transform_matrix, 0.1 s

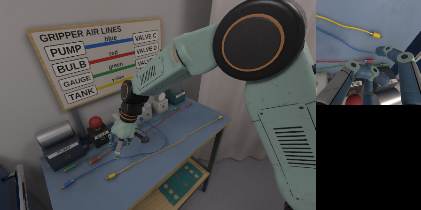R 501 59 99, 16 33 -93, 40 84 37, 36, tips 0 28 102, 21 12 147, -22 12 146. Base. Camera 142 269 564, 51 -66 -55, -80 -60 -3
matrix: -0.902 0.401 0.161 0.501 0.432 0.838 0.334 0.059 0.000 0.371 -0.929 0.099; gripper: 0.036; thumb: 0.000 0.028 0.102; index: 0.021 0.012 0.147; middle: -0.022 0.012 0.146
base: 0.000 0.000 0.000

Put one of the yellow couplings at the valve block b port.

matrix: -0.936 0.329 0.125 0.494 0.352 0.870 0.346 0.087 0.005 0.368 -0.930 0.082; middle: -0.022 0.012 0.147
